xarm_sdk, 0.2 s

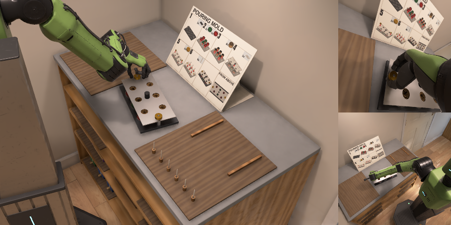R 354 -518 64, 0 2 -100, -22 -97 -2, 37, tips 15 21 125, 24 72 125, 6 72 125, -10 40 66. Base. Camera -946 -199 1120, 68 -25 -69, -33 -94 1
arm.set_servo_cartesian([353.8, -518.0, 64.0, -178.8, 0.2, -12.9])
arm.set_gripper_position(326)
arm.move_thumb(14.6, 20.5, 124.6)
arm.move_index(24.2, 72.2, 125.4)
arm.move_middle(6.0, 72.4, 125.0)
arm.move_ring(-10.0, 40.2, 65.8)
base.move(0.0, 0.0, 0.0)

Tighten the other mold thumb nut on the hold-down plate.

arm.set_servo_cartesian([355.3, -517.1, 62.6, -178.8, 0.2, -5.4])
arm.set_gripper_position(120)
arm.move_thumb(15.4, 33.4, 124.6)
arm.move_index(23.3, 60.3, 125.4)
arm.move_middle(6.0, 60.6, 125.0)
arm.move_ring(-10.0, 40.2, 65.3)
base.move(0.0, -0.1, 0.0)
